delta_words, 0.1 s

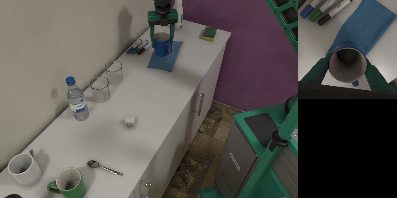R 50 739 1044, 0 100 0, 99 0 17, 78. Camera 850, -1 74 68, 100 2 0

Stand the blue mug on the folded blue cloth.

R right 17 away 45 ccw 2 close 12
